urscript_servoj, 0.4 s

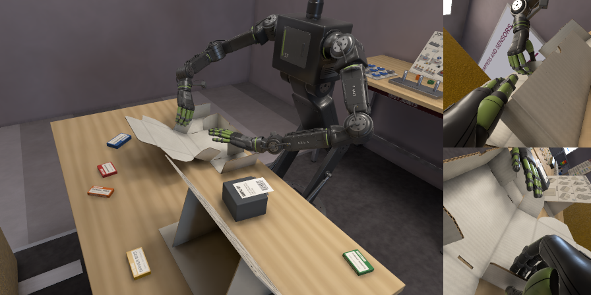R joints 54 42 -65 83 86 -49 -66, 554 -160 72, 35 -2 -94, 7 100 1, 17, tips 15 32 123, 21 63 125, 4 64 125, -13 65 122, -27 67 109. L joints 30 46 -70 95 31 7 12, 464 75 25, 42 -46 -78, -44 65 -62, 30, tips 56 -104 75, 27 -143 97, 4 -154 102, -18 -145 97, -36 -118 91. Torso joints 473. Base. Camera 1045 998 729, -44 -72 -53, -87 50 3
servoj([0.9351, 0.7305, -1.1347, 1.4414, 1.5085, -0.8491, -1.1539]) # right
rq_move(210) # right
set_thumb([0.015, 0.032, 0.123]) # right
set_index([0.021, 0.063, 0.125]) # right
set_middle([0.004, 0.064, 0.125]) # right
set_ring([-0.013, 0.065, 0.122]) # right
set_little([-0.027, 0.067, 0.109]) # right
servoj([0.5223, 0.8091, -1.2174, 1.6578, 0.5437, 0.1231, 0.2022]) # left
rq_move(176) # left
set_thumb([0.056, -0.104, 0.075]) # left
set_index([0.027, -0.143, 0.097]) # left
set_middle([0.004, -0.154, 0.102]) # left
set_ring([-0.018, -0.145, 0.097]) # left
set_little([-0.036, -0.118, 0.091]) # left
set_torso([0.473])
set_base([0.000, 0.000, 0.0000])

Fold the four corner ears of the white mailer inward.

servoj([0.9355, 0.7297, -1.1340, 1.4387, 1.5101, -0.8498, -1.1562]) # right
rq_move(202) # right
set_thumb([0.015, 0.029, 0.124]) # right
set_index([0.021, 0.064, 0.125]) # right
set_middle([0.004, 0.064, 0.126]) # right
servoj([0.4988, 0.7897, -1.2147, 1.6092, 0.5254, 0.1663, 0.1782]) # left
rq_move(172) # left
set_thumb([0.057, -0.103, 0.075]) # left
set_ring([-0.018, -0.146, 0.097]) # left
set_little([-0.036, -0.118, 0.092]) # left
